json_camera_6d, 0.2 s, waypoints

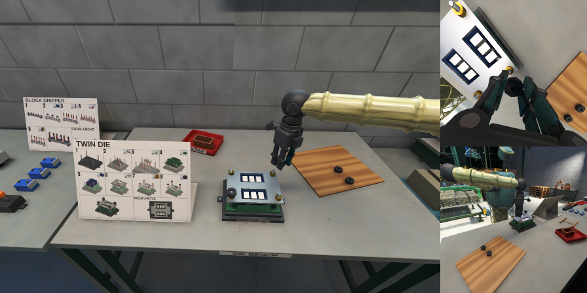R 230 54 715, 0 79 62, 84 -34 42, 30. Base. Camera 659, 0 -79 -62
{"arm": {"position": [0.230, 0.054, 0.715], "rotation": [-0.541, -0.518, 0.662, 0.841, -0.337, 0.424], "gripper": 0.030}, "base": [0.000, 0.000, 0.000]}

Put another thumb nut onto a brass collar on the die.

{"arm": {"position": [0.221, 0.058, 0.711], "rotation": [-0.612, -0.482, 0.627, 0.791, -0.376, 0.483], "gripper": 0.020}, "base": [0.000, 0.000, 0.000]}
